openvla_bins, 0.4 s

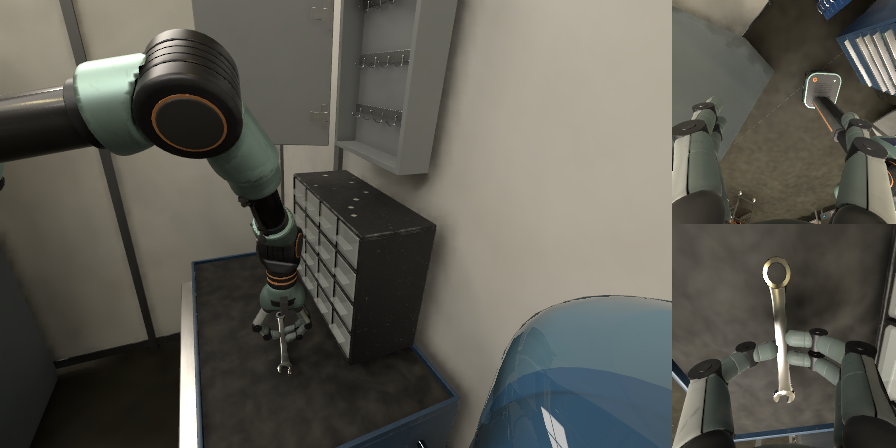R -114 248 687, -5 91 42, 97 -6 23, 7, tips 0 -14 130, 12 10 131, -12 10 131. L -1045 -384 714, -5 91 41, 93 19 -32, 126, tips 0 75 145, 12 -74 147, -12 -74 147. Camera 547, 5 -91 -42

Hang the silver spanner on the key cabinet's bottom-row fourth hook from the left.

118 106 128 130 135 129 0 128 128 128 128 128 128 128 128 128 128 128 128 128 128 128 255 128 128 128 128 128 128 128 128 128
